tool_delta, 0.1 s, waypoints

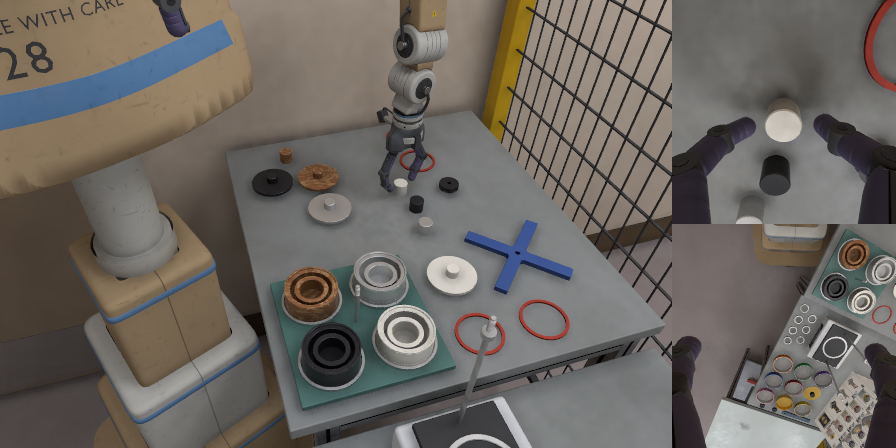R -179 155 342, 0 100 0, 78 0 63, 126, tips 0 -74 146, 0 74 147. L 135 708 881, 0 100 0, 80 0 60, 46, tips 0 32 146, 0 -30 147. Base. Camera 740, -1 69 72, 100 1 0

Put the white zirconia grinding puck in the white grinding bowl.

R500500500500500500500 L500500500500500500499t500500500i500500500 B500500499
